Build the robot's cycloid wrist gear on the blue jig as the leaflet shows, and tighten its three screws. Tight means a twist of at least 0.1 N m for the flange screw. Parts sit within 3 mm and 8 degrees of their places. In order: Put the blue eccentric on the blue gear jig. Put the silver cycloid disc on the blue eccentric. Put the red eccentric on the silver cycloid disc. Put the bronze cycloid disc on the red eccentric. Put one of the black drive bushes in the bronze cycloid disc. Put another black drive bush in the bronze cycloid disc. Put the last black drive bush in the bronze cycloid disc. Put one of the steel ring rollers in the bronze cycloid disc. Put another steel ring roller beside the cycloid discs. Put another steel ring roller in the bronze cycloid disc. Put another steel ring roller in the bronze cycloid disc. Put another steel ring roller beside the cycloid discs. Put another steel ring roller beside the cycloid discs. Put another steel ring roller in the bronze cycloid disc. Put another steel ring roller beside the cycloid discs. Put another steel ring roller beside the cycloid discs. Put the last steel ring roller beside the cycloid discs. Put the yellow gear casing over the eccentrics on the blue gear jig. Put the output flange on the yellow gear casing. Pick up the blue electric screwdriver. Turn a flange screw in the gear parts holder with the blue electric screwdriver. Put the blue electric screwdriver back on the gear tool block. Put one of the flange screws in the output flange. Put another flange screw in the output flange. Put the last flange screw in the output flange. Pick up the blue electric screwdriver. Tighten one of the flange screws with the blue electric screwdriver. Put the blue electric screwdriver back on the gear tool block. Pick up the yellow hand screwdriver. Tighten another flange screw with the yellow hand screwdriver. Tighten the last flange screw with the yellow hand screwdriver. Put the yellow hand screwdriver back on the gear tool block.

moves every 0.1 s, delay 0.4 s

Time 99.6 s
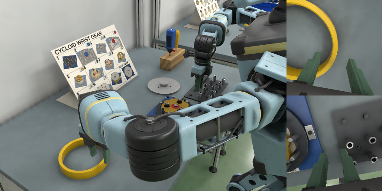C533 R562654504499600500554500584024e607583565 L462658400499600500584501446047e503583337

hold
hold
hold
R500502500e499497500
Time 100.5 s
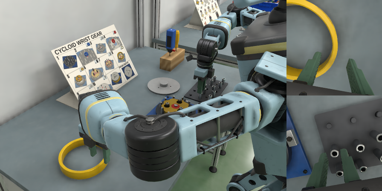C533 R564661508500600500554500584024e610586566 L462658400500600500584500446047e503583337

hold
hold
R500500500
hold
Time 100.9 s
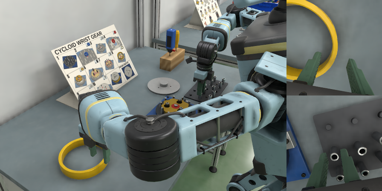C533 R564663508500600500554500584024e610587566 L462658400499600500584500446047e503583337

R500500500500500500476
hold
hold
hold
hold
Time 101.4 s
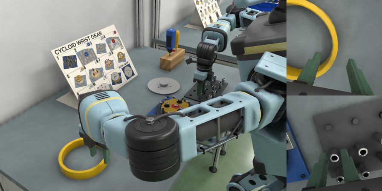C533 R564664508500600500554500584016e610588566 L462658400499600500584501446047e503583337

hold
R500493500
R500484501
R500475501
R500470498
R493470491
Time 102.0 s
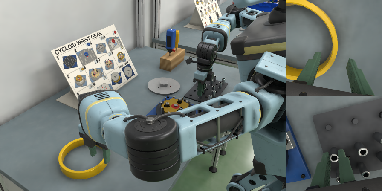C533 R564663508500600500554500584015e610587566 L462658400500600500584500446047e503583337

R484474482
R475484475e466488484
R470492471
R470497470
